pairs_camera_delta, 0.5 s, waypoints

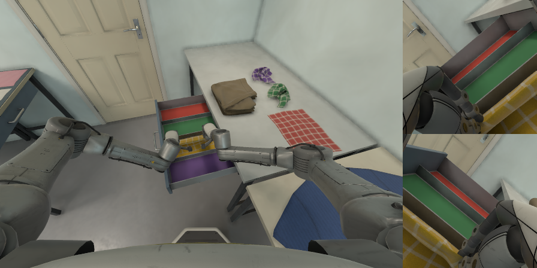R 27 16 904, -7 41 91, -34 -86 37, 0, tips 17 40 135, 24 53 135, 7 60 136, -11 51 131. L -148 52 874, -7 42 91, 17 90 -40, 0, tips 18 -45 134, 27 -55 136, 6 -54 135, -11 -51 132. Base. Head 0 52. Camera 1470, 0 -62 -79

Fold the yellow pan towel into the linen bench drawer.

R: position x=+4 y=+15 z=+10 rotation rx=-4.1 ry=+1.0 rz=-0.9 thumb thumb_x=+4 thumb_y=+34 thumb_z=-15 index index_x=-4 index_y=-18 index_z=-9 middle middle_x=-1 middle_y=-13 middle_z=-6 | L: position x=+1 y=+18 z=+9 rotation rx=-4.3 ry=+0.8 rz=-0.7 thumb thumb_x=+3 thumb_y=-30 thumb_z=-15 index index_x=-6 index_y=+19 index_z=-9 middle middle_x=-1 middle_y=+10 middle_z=-6 | base forward=+0 left=+0 turn_left=+0.0
